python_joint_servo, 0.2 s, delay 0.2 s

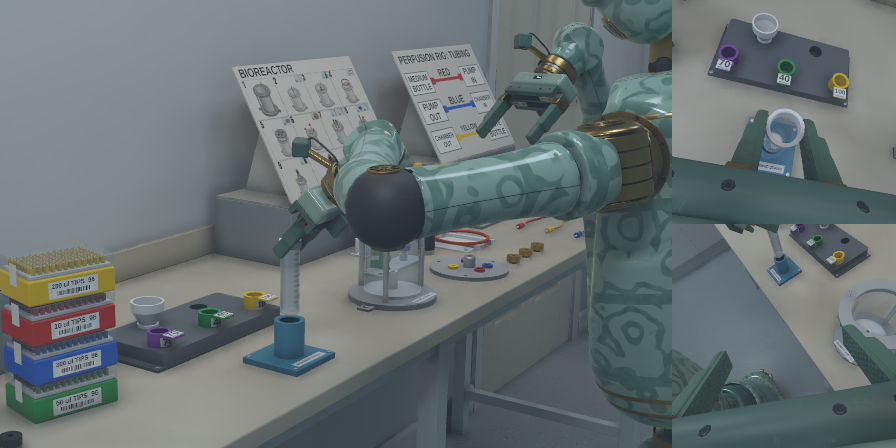R joints 66 47 -18 141 -117 107 -18, 377 -125 315, 27 70 -65, 92 -40 -5, 110. L joints 90 65 -80 129 -159 87 42, 542 266 178, 69 -1 -73, -1 -100 1, 32. Torso joints 264. Base. Camera -327 1519 566, 52 -82 -23, -84 -54 2
right.servo_j([1.148, 0.822, -0.314, 2.452, -2.036, 1.863, -0.306])
right.gripper.move(0.110)
left.servo_j([1.567, 1.136, -1.395, 2.247, -2.767, 1.526, 0.734])
left.gripper.move(0.032)
torso.move(0.264)
base.move(0.000, 0.000, 0.000)

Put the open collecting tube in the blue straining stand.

left.servo_j([1.551, 1.141, -1.399, 2.252, -2.779, 1.514, 0.744])
left.gripper.move(0.022)
